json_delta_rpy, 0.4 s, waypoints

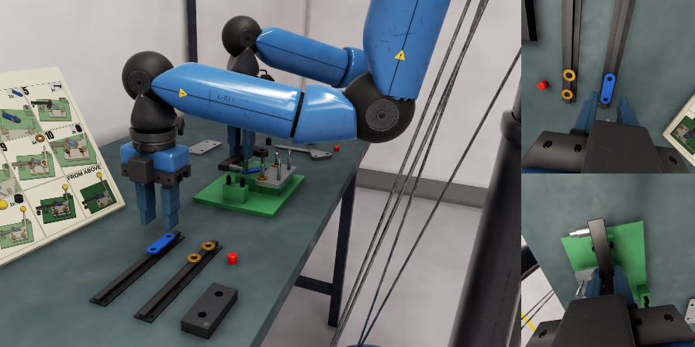R 400 88 108, -1 0 -100, 100 3 -1, 20. L 426 326 61, 0 0 -100, 100 5 0, 33. Base. Camera 36 794 379, 38 -85 -37, -91 -42 3

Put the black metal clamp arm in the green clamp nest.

{"right": {"position": {"x": -1.8, "y": -0.8, "z": -10.0}, "rotation": {"roll": 0.1, "pitch": -0.4, "yaw": -0.5}, "grip": 0.00}, "left": {"position": {"x": -0.8, "y": -0.8, "z": 0.1}}, "base": {"forward": -0.5, "left": -0.1, "turn_left": 0.0}}
